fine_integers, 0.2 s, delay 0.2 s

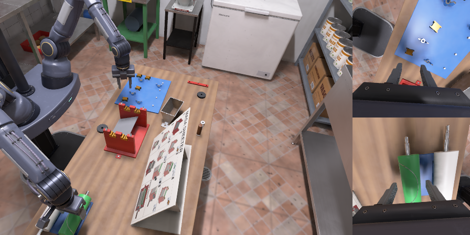R 532 -464 56, 0 0 -100, -100 -4 0, 70. L 445 186 118, 0 0 -100, 90 43 0, 44. Base. Camera 908 -680 933, -13 67 -73, 96 27 8
53192,-46440,5582,-22603,21802,79,7000,44498,18625,11782,16813,26522,-23,4440,0,0,0

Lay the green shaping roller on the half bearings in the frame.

53188,-46400,2979,-22602,21794,56,7000,43070,20688,8787,19504,24608,15,4440,0,0,0
